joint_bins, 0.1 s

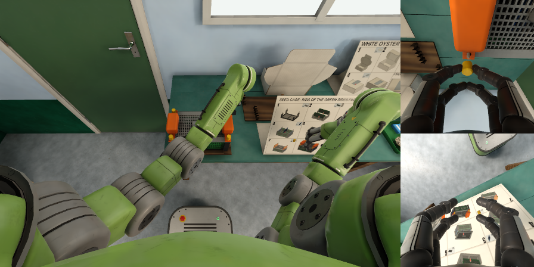R joints 42 -25 92 50 111 159 3, 370 -460 985, 0 0 -100, 42 91 0, 34, tips 19 -25 146, 18 25 147, -18 26 146, -18 -26 146. L joints -37 28 31 54 127 117 85, 607 -130 971, 39 0 -92, 0 100 0, 13, tips 18 14 146, 18 -15 146, -18 -6 143, -18 5 142. Torso joints 731. Base. Head 0 60. Camera 100 -3 1561, 50 0 -87, 0 -100 0

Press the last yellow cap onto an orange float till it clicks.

128 128 128 128 128 128 128 70 128 128 128 128 128 128 128 128 128 128 128 128 128 126 129 129 128 128 128 0 128 128 128 128 128 128 128 128 128 128 128 128 128 128 128 128 128 128
